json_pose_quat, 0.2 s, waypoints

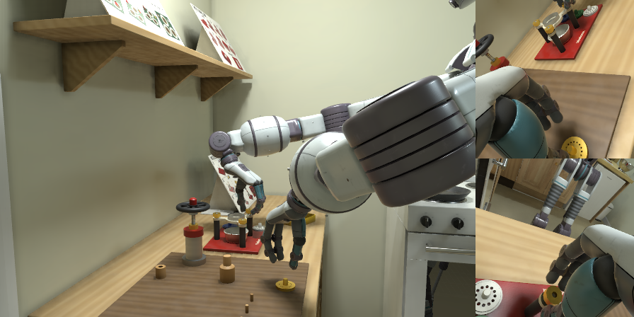R 752 -197 116, 0 0 -100, -96 28 0, 32, tips 21 32 153, 33 84 154, 9 84 154. L 528 152 86, 0 1 -100, -85 53 0, 40, tips 21 -28 153, 34 -88 154, 9 -88 154. Base. Camera 282 1089 457, 37 -92 -12, -93 -37 -1
{"right": {"position": [0.752, -0.197, 0.116], "rotation": [0.001, 0.600, -0.800, -0.001], "gripper": 0.032, "thumb": [0.021, 0.032, 0.153], "index": [0.033, 0.084, 0.154], "middle": [0.009, 0.084, 0.154]}, "left": {"position": [0.528, 0.152, 0.086], "rotation": [0.004, -0.485, 0.875, 0.003], "gripper": 0.040, "thumb": [0.021, -0.028, 0.153], "index": [0.034, -0.088, 0.154], "middle": [0.009, -0.088, 0.154]}, "base": [0.000, 0.000, 0.000]}

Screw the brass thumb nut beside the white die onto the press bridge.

{"right": {"position": [0.751, -0.198, 0.116], "gripper": 0.022, "thumb": [0.021, 0.038, 0.153], "index": [0.033, 0.080, 0.154], "middle": [0.009, 0.079, 0.154]}, "left": {"position": [0.528, 0.151, 0.086], "index": [0.034, -0.087, 0.154]}}
